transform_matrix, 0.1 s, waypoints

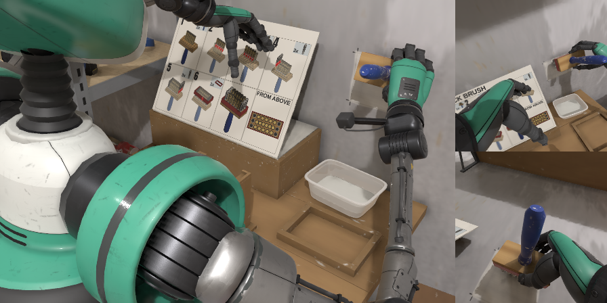R 685 -205 334, 85 46 -28, 31 0 95, 54, tips 17 9 125, 21 78 125, 4 78 124, -12 78 121, -28 79 110. L 528 35 357, 18 -35 -92, -98 1 -20, 96, tips 15 12 123, 21 -104 125, 4 -106 126, -12 -107 122, -28 -105 102. Base. Camera -203 -494 692, 66 54 -53, 63 -78 -1
right matrix: -0.432 0.314 0.846 0.685 0.890 -0.002 0.456 -0.205 0.145 0.950 -0.278 0.334; gripper: 0.054; thumb: 0.017 0.009 0.125; index: 0.021 0.078 0.125; middle: 0.004 0.078 0.124; ring: -0.012 0.078 0.121; little: -0.028 0.079 0.110
left matrix: -0.084 -0.980 0.181 0.528 -0.935 0.015 -0.353 0.035 0.344 -0.199 -0.918 0.357; gripper: 0.096; thumb: 0.015 0.012 0.123; index: 0.021 -0.104 0.125; middle: 0.004 -0.106 0.126; ring: -0.012 -0.107 0.122; little: -0.028 -0.105 0.102
base: 0.000 0.000 0.000

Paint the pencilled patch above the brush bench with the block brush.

right matrix: -0.431 0.313 0.847 0.685 0.891 -0.001 0.454 -0.205 0.142 0.950 -0.278 0.323; gripper: 0.040; thumb: 0.017 0.040 0.119; index: 0.021 0.063 0.123; middle: 0.005 0.072 0.124; ring: -0.013 0.074 0.120
left matrix: -0.082 -0.981 0.175 0.529 -0.934 0.014 -0.358 0.034 0.349 -0.192 -0.917 0.357; thumb: 0.015 0.012 0.122; index: 0.022 -0.106 0.124; ring: -0.013 -0.106 0.122; little: -0.028 -0.104 0.102
base: 0.001 0.000 0.000
